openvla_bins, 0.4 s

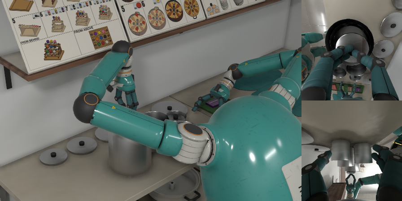R 234 57 2096, -59 78 -18, 67 36 -64, 100, tips 0 -59 145, 12 58 147, -12 58 147. L -90 38 1788, 4 90 43, -67 -29 68, 0, tips 0 9 143, 12 -5 144, -12 -12 146. Base. Camera 1110, 1 -88 -47

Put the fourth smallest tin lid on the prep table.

160 131 120 131 129 124 203 128 128 128 128 128 128 128 128 128 79 151 83 128 127 128 0 128 128 128 128 128 128 128 128 128 128 128 128
